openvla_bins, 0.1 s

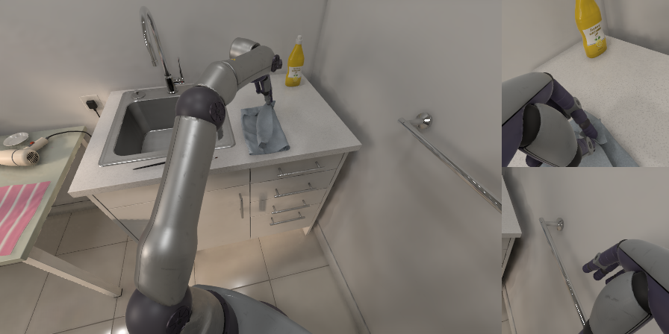R 409 0 289, 0 66 75, 62 -59 52, 106, tips 16 -12 136, 28 115 137, 5 116 138, -18 116 134. L 71 -261 822, 29 68 67, -9 72 -69, 0, tips 14 -45 135, 23 -56 135, 5 -33 80, -11 -28 70. Head 27 49. Camera 1442, 0 -66 -75

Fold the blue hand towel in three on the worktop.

128 128 128 128 128 128 255 128 128 128 128 128 128 128 128 128 128 128 128 120 126 129 126 129 115 0 128 128 128 128 128 128 128 128 128 128 128 128 128 128
